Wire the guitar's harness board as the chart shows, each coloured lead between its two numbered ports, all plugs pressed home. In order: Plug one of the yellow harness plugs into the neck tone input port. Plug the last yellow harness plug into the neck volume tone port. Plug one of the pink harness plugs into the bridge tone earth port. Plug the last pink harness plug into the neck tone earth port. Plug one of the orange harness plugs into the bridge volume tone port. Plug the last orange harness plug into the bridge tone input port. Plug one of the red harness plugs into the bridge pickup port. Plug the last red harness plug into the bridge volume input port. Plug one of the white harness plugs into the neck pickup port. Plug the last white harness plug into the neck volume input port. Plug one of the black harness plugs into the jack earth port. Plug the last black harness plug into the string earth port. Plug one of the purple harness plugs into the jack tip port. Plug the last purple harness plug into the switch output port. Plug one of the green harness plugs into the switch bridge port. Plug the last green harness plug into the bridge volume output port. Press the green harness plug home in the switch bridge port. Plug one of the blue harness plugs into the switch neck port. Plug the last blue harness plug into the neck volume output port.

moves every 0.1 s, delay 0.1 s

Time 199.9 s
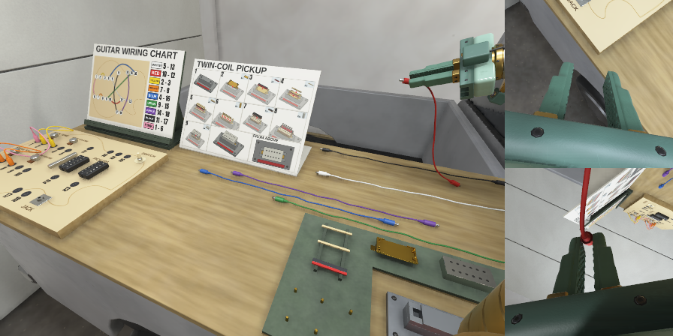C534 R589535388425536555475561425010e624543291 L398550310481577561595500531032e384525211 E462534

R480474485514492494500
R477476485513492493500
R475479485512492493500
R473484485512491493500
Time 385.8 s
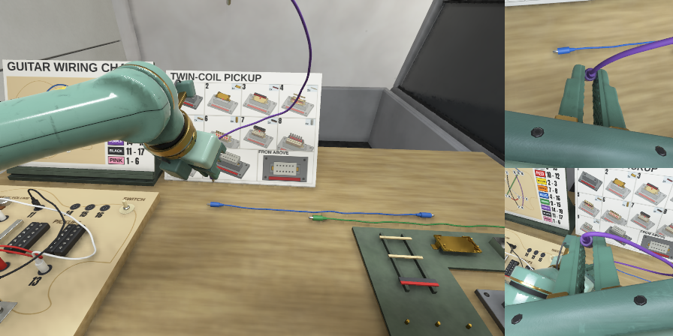C534 R497500332463554576590499544010e587490287 L482569348522582553592500461010e410533279 E486534

R520530500494497496500 L482479521501487500500
R520529500494498497500 L483480520501488500500
R520529500494498497500 L485483516501489500500
R520529499494498496500 L488486512500491500500
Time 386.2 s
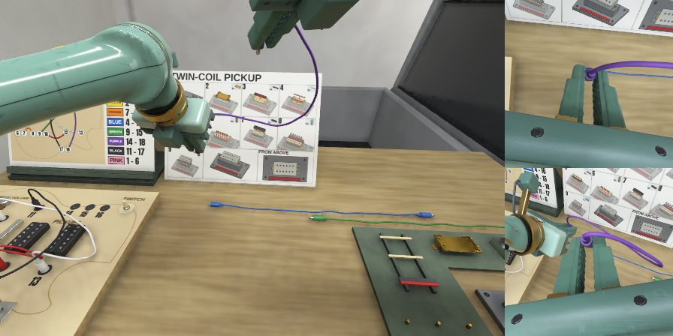C534 R506513332463562569588499548010e596496289 L474560357512582556598500480010e414527279 E486534

R520529499494498496500 L492491509500493500500
R520529500494498497500 L495493506501496500500
R520528500494498497500 L497496502501498501500
R520528500494498497500
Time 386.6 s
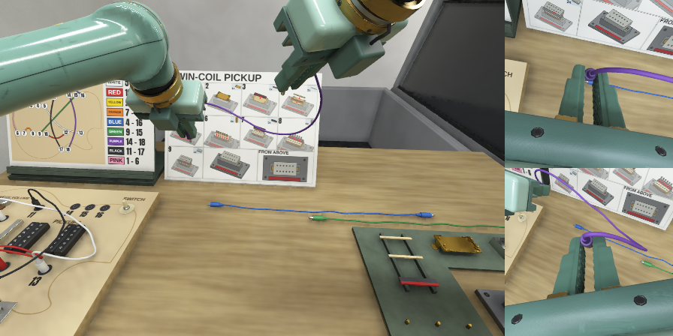C534 R514526332464569563586499551010e604504290 L471556361506582557600499490010e417524280 E486534

R519528500494497496500 L500500499500500500500
R519529500494497496500
R519528500495498497500
R519526500495498497500
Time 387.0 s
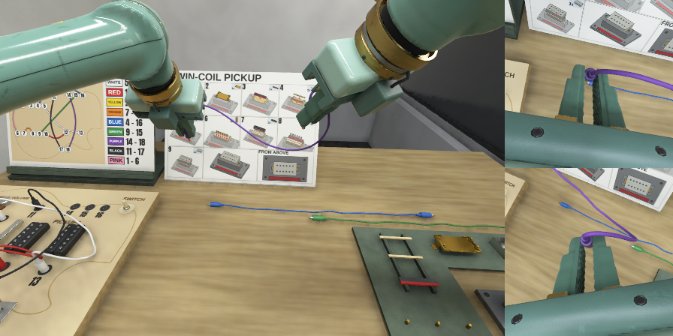C534 R523538333466576555584499554010e611512289 L470556361505582557600500491010e417524280 E486534

R516521500495498497500 L501499499
R512518500496499498500
R508513500498500499500
R506508499499500499500
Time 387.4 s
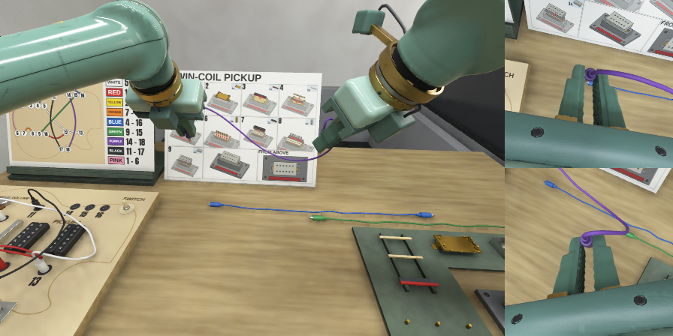C534 R530548333467581549583500556010e616518287 L470555361505582557600500491010e417524280 E486534

R503503499499500499500
hold
hold
B500502499
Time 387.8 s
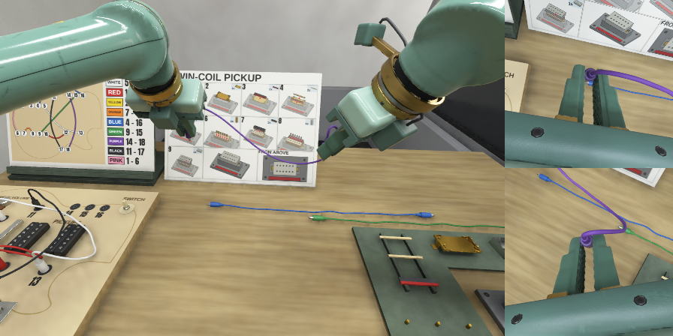C534 R531551333468582547582500557010e617519287 L470555361505582557600500491010e417524280 E486534

B500507498
L499499499 B500515495
B500524492
B499533490
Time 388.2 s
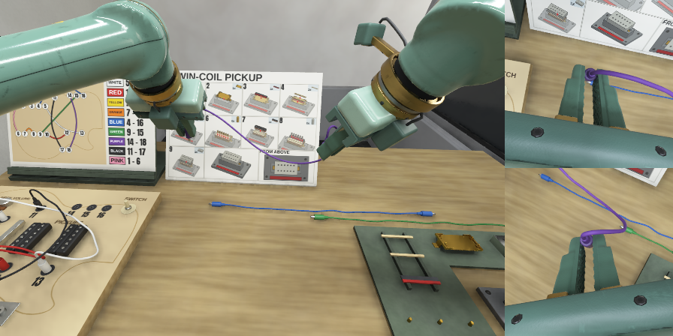C534 R531551333468582547582500557010e617519287 L470555361505582557600500491010e416524280 E486534

B499540488
B500546485
B500552484
B500558482
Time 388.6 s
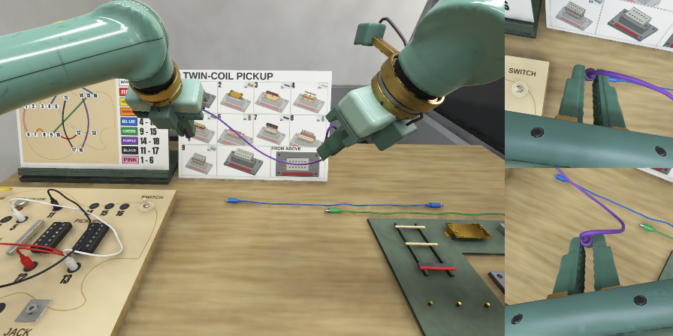C534 R531550333468582547582500557010e617519287 L470555361505582557600500491010e416524280 E486534

B500562481
B500564480
B500566479
B500568479
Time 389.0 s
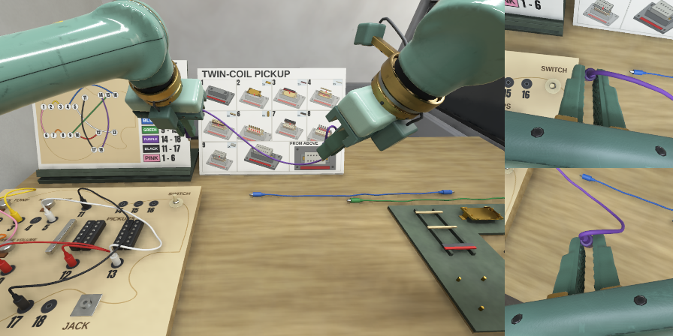C534 R531550333468582547582500557010e617519287 L470555361505582557600500491010e417524280 E486534

B500567479
B500566480
B500563481
B500559481
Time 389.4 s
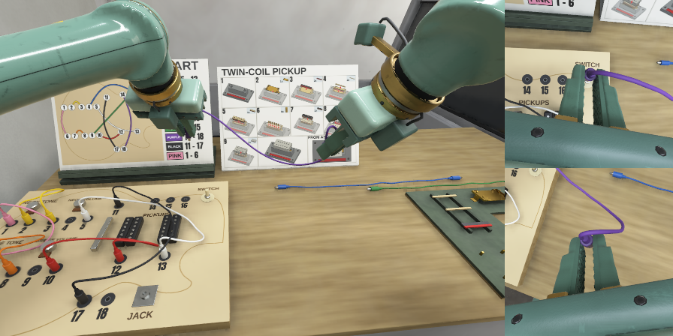C534 R531550333468582547583500557010e617519287 L470555361505582557600500491010e417524280 E486534

B499554483
B499549485
B500543487
B500536489
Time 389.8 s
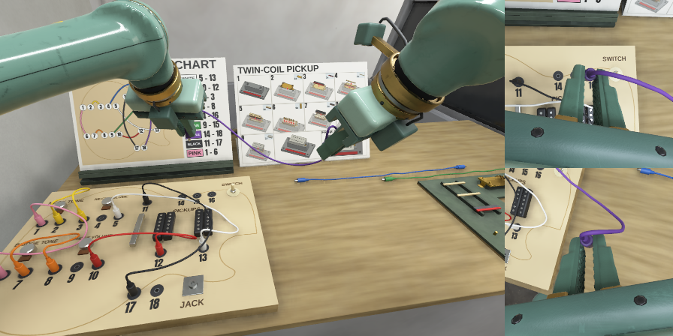C534 R531550333468582547583500556010e618519287 L470555361505582557600500491010e417524280 E486534

B500527491
B500519494
B500511497
hold
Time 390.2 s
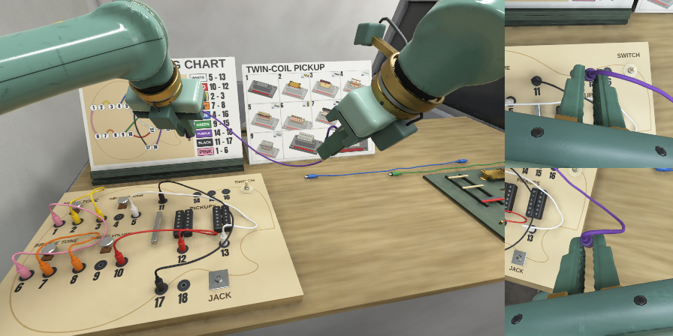C534 R531550333468582547583500556010e618519287 L470555361506582557600500491010e417524280 E486534

hold
hold
hold
hold
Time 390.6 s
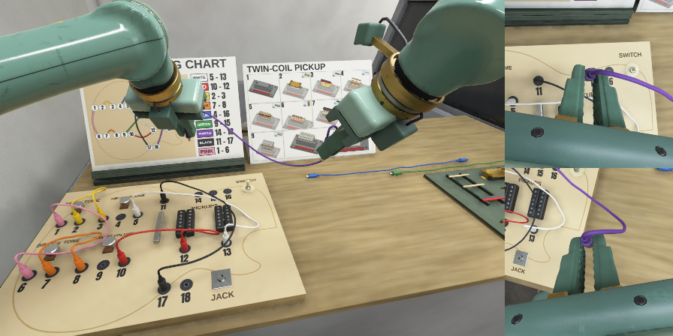C534 R531551333468582547582500557010e617519287 L470555361505582557600500491010e416524280 E486534

E501501
E515508
E537519
E555527
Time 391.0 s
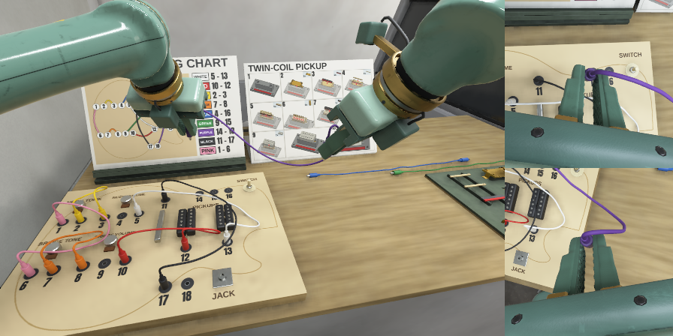C534 R533550333468582548583500555010e618519285 L472555362506582557599500489010e417524281 E487534

E554527
hold
hold
hold
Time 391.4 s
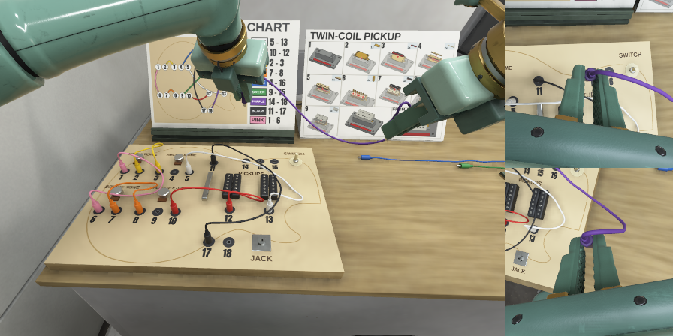C540 R554548325479582553593500537010e628516261 L501553366518582555595500469010e430522298 E499540

hold
hold
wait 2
L500502500
L500506501
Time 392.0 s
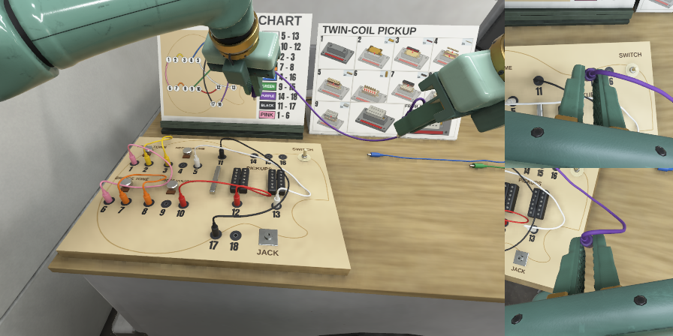C541 R556548324480582554594500535010e628516258 L504553366519582554594500467010e432521300 E500541

L500511502
L500515503
L500520505
L500524506
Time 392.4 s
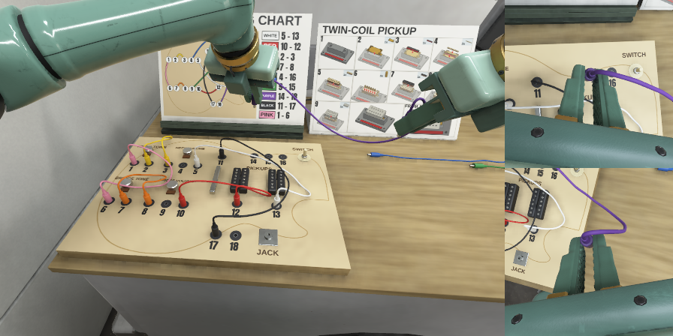C541 R556548324480582554594500535010e628516258 L504558367519582554594500467010e432524301 E500541

L500527506
L500528506
L500528505
L500526504
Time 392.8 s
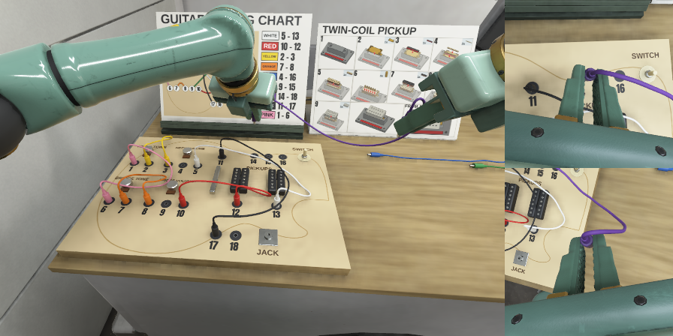C541 R556548324480582554594500535010e628516258 L504570370519582554594500467010e432531302 E500541

L500525503
L500525501
L499523500
L499521499
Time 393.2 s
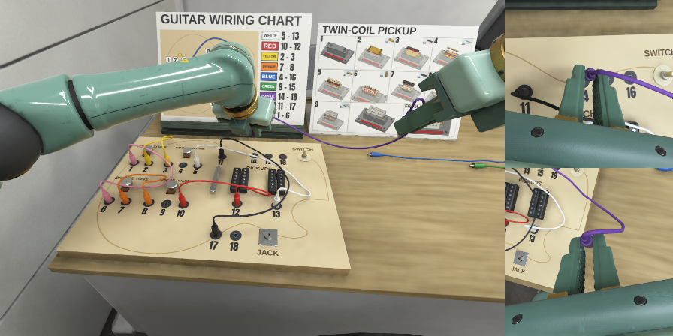C541 R556548324480582554594500535010e628516258 L504582372519582554594500467010e432538303 E500541

L500518498
L500514498
L500510498
L500506499
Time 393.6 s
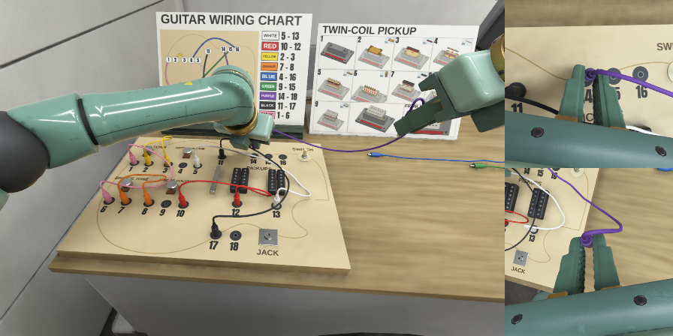C541 R556548324480582554594500535010e628516258 L504589371519582554594500467010e432542303 E500541

hold
hold
hold
L499500500
L500501500
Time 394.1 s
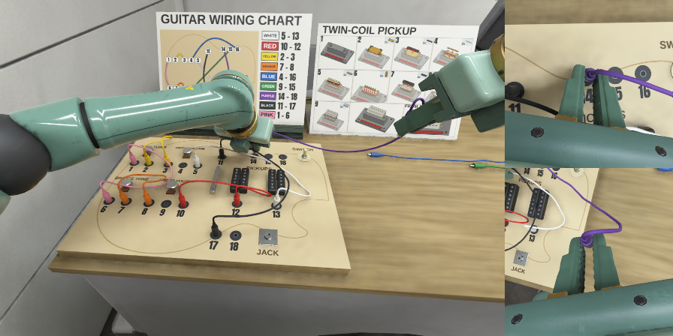C541 R556548324480582554594500535010e628516258 L504590371519582554594500467010e432543303 E500541

L500503499
L500503499
L500502499
L500502499
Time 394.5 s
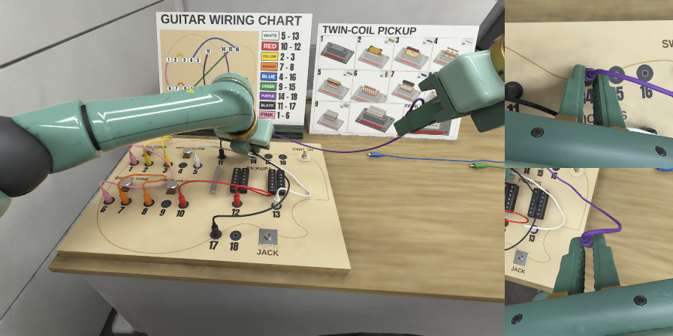C541 R556548324480582554594500535010e628516258 L504592371519582554594500467010e432544303 E500541

L500503499
L500503500
L500503500
L500504500
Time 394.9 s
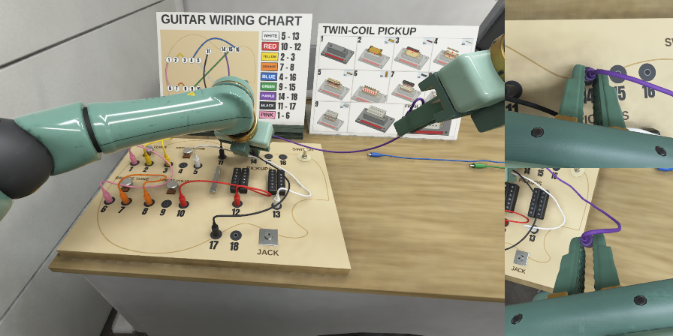C541 R556548324480582554594500535010e628516258 L504593371519582554594500467010e432545303 E500541

L500505500
L500505500
L500506500e501499500
L501508500
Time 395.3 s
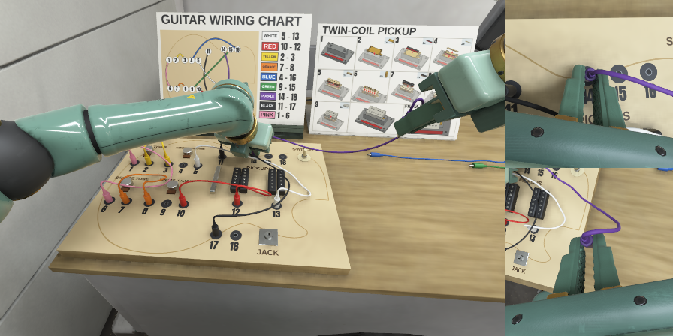C541 R556548324480582554594500535010e628516259 L504594371519581555594500467010e432545303 E500541

L501508500
L501508500
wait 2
L500504500
L501502500
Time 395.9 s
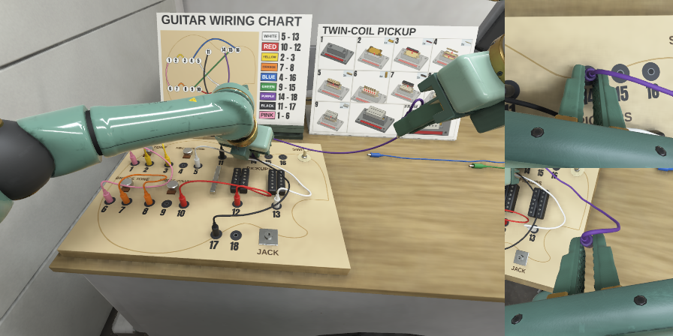C541 R556548324480582554594500535010e628516259 L504595371519581555594500467010e432545303 E500541

L501500500
L501499500
L501497500
hold
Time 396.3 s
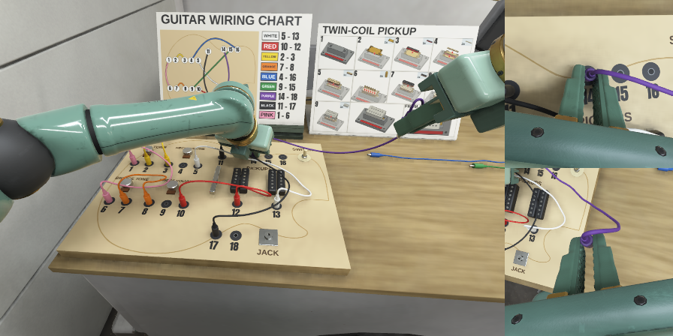C541 R556548324480582554594500535010e628516258 L504595371519582554594500467010e432545303 E500541

hold
L501498500
L501499500500500499515
L501499500500500499512
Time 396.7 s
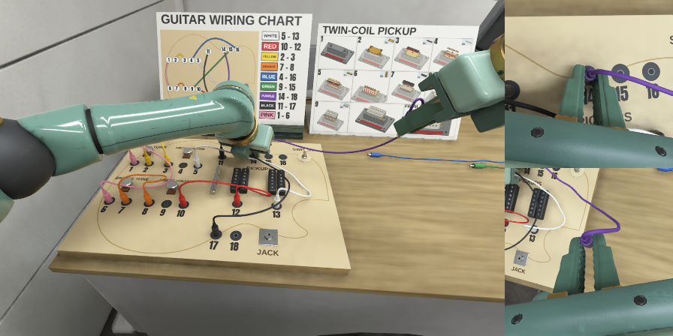C541 R556548324480582554594500535010e628516258 L504595371519582554594500467010e433545303 E500541

hold
hold
hold
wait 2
L499498498
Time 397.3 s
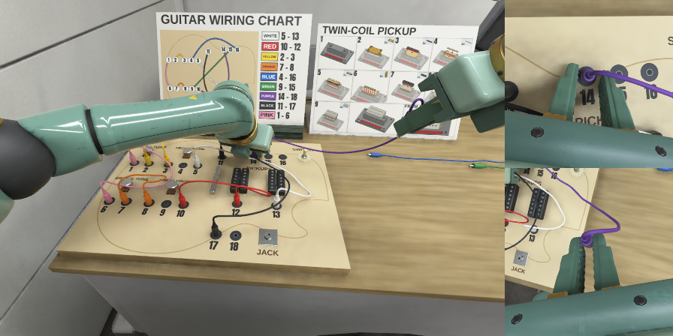C541 R556548324480582554594500535010e628516258 L504595371519582554594499467022e432545303 E500541

L498495496
L498491494
L497488492
L495484490
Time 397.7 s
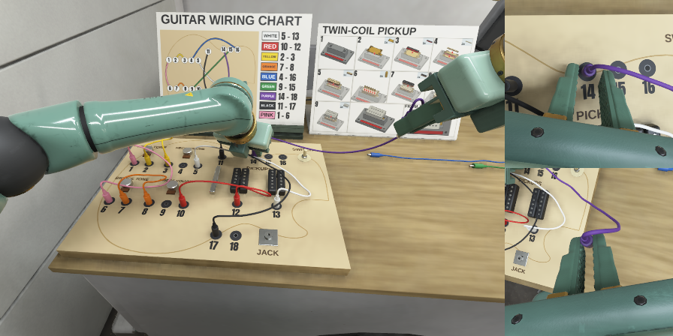C541 R556548324480582554594500535010e628516258 L503592369519582554594499467022e431544303 E500541

L492481488500501501504
L488479486
L483478486500502500500
L478477486500502500500
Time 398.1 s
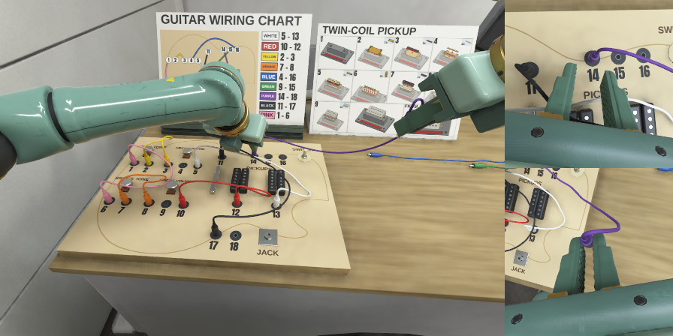C541 R556548324480582554594500535010e628516258 L499584364519582554594500466026e425539301 E500541

L474476487500503500500
L471475487500503500500
L470476486500504500503
L469476486500504500500
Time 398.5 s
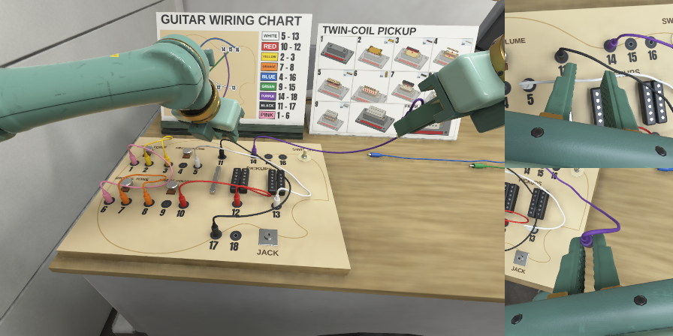C541 R556548324480582554594500535010e628516258 L488574359522581554592500462026e413534297 E500541

L469475487500504500505
L469475487500504500500
L469475487500504500500
L469475487500503500500
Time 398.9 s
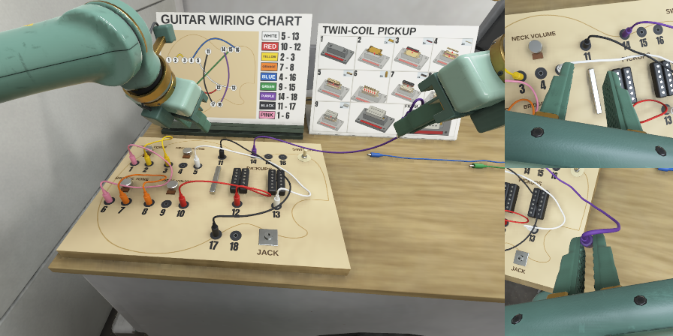C541 R556548324480582554594500535010e628516258 L475563353526581553590500456031e399531290 E500541

L471476487500503500504
L476479488500503500500
L480484491500503501500
L486489494
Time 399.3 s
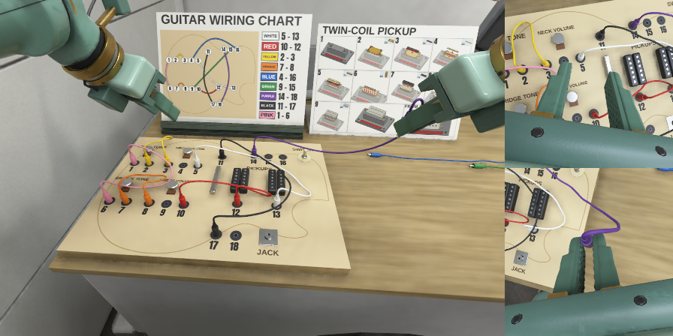C541 R556548324480582554594500535010e628516258 L463554348528580552588500452035e390528282 E500541

L491493496
L495496498
hold
L500499500
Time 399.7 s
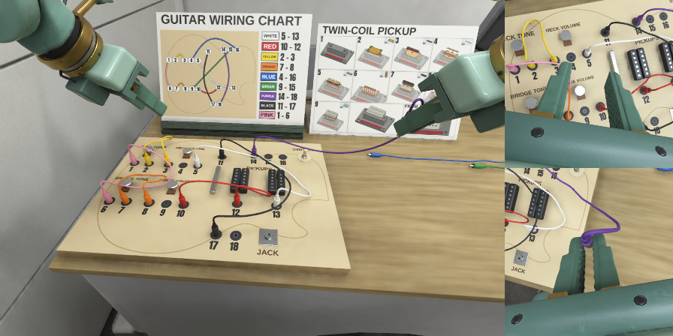C541 R556548324480582554594500535010e628516258 L460551347528581552587501451035e387527279 E500541

hold
hold
R497500498
R493501497500501500500
R489503495500502500500
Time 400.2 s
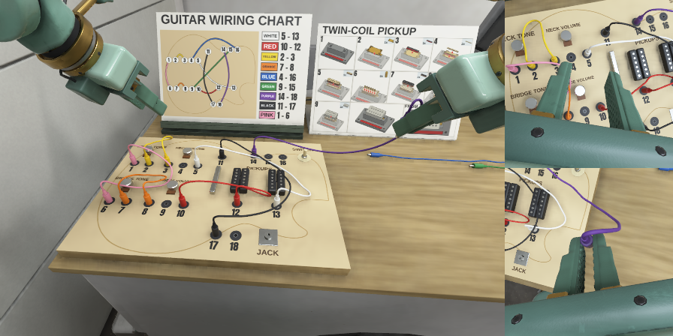C541 R555548324480582554594500535010e628516259 L460551347528581552587501451035e387527279 E500541

R484504493500502500500
R479506491500502500500
R475508489500503500500
R472509488500504500500
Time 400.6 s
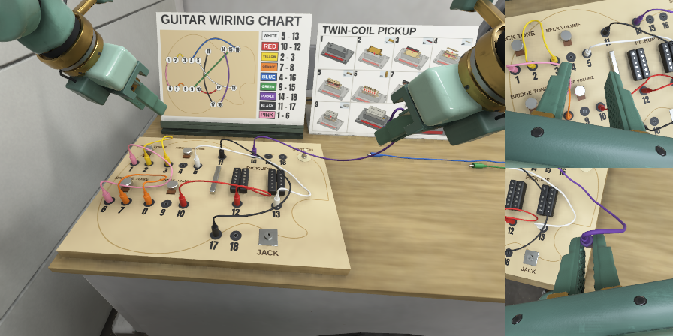C541 R547550321482582554595500531010e625513263 L460551347528581552587501451035e387527279 E500541

R471508487500504501500
R471508487500503501500
R471509488500503500500
R471510488500504500500
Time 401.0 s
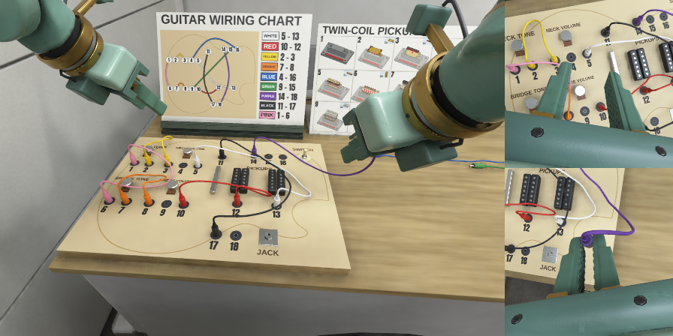C541 R535554315485582555597500526010e616508271 L460551347528581552587501451035e387527279 E500541

R471510488500504500500
R471511489500503500500
R471512491500503501500
R472514493500504501500
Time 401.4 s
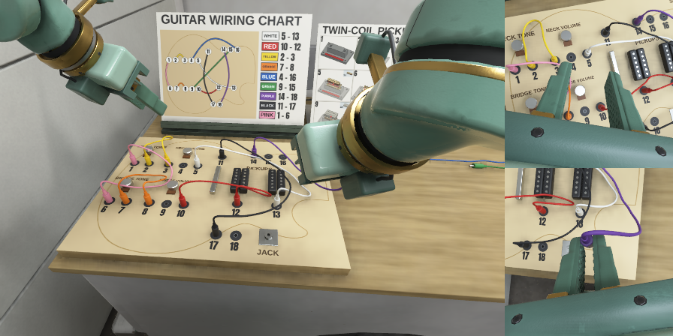C541 R522559311489582556598500520010e602504280 L460551347528581552587501451035e387527279 E500541

R473515494500504500500
R473515494500504500500
R473516494500504500500
R473516494500503500500
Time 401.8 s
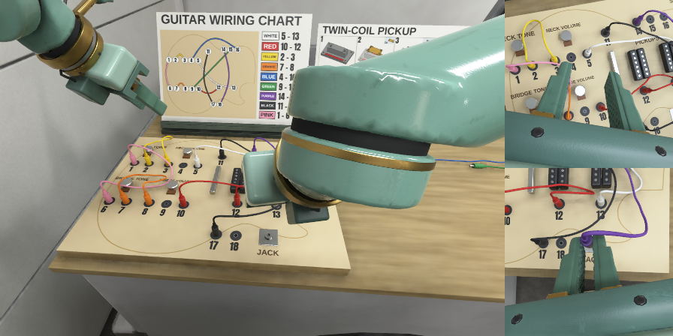C541 R511566309493582557599500513010e586502288 L460551347528581552587501451035e387527279 E500541

R474517495501503500500
R476519495500503501500
R479520495500503501500
R483522497
